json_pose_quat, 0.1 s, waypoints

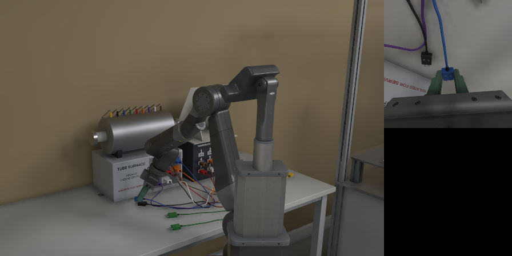R 387 387 61, 1 50 -87, -100 1 0, 24. Base. Camera -1227 217 781, 97 -2 -25, -2 -100 1
{"arm": {"position": [0.387, 0.387, 0.061], "rotation": [0.185, -0.679, 0.687, 0.181], "gripper": 0.024}, "base": [0.000, 0.000, 0.000]}

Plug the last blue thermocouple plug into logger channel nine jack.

{"arm": {"position": [0.387, 0.372, 0.092], "rotation": [0.184, -0.681, 0.685, 0.182], "gripper": 0.000}, "base": [0.000, 0.001, 0.000]}
